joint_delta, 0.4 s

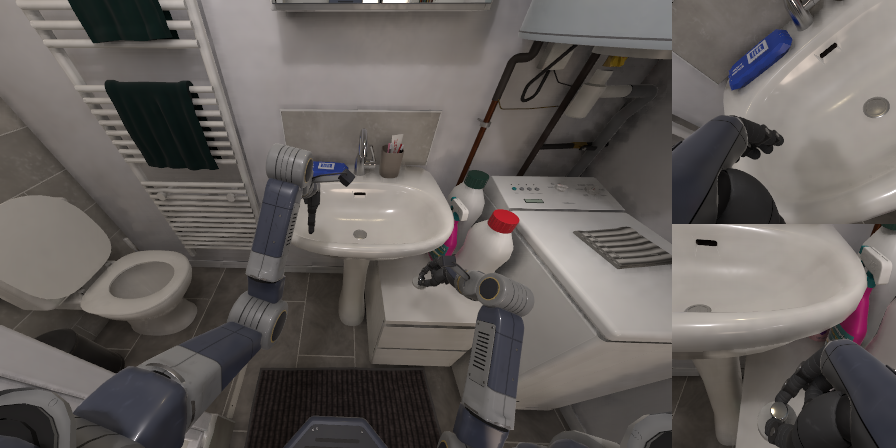R joints 14 9 7 110 24 -79 13, 494 -237 255, 18 47 -86, 94 -35 0, 5, tips 15 33 124, 16 62 125, 7 45 64, -10 42 57, -21 41 52. L joints -13 55 -5 86 -6 -105 14, 587 78 410, 0 0 -100, -100 0 0, 96, tips 15 12 123, 21 -106 124, 4 -106 125, -13 -107 122, -28 -104 102. Torso joints 499. Camera 117 2 810, 74 2 -68, 3 -100 0

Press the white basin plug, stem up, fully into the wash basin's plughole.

R476657479535450332604495t501507498i501494498m500500500r500500500l501499500
